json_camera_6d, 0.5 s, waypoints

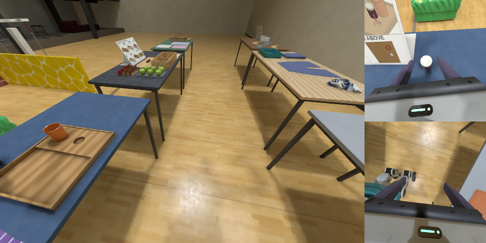R 404 44 180, 0 75 66, 100 4 -5, 128. L -823 137 487, -67 53 51, 5 -66 75, 80. Base. Camera 513, 0 -75 -66
{"right": {"position": [0.404, 0.044, 0.180], "rotation": [0.066, -0.661, 0.747, 0.998, 0.044, -0.049], "gripper": 0.128}, "left": {"position": [-0.823, 0.137, 0.487], "rotation": [-0.739, -0.527, -0.420, 0.046, -0.661, 0.749], "gripper": 0.080}, "base": [0.000, 0.000, 0.000]}

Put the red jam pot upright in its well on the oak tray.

{"right": {"position": [0.404, 0.044, 0.180], "rotation": [0.066, -0.661, 0.748, 0.998, 0.043, -0.049], "gripper": 0.128}, "left": {"position": [-0.850, 0.175, 0.521], "rotation": [-0.738, -0.528, -0.420, 0.047, -0.661, 0.749], "gripper": 0.080}, "base": [0.000, 0.000, 0.000]}
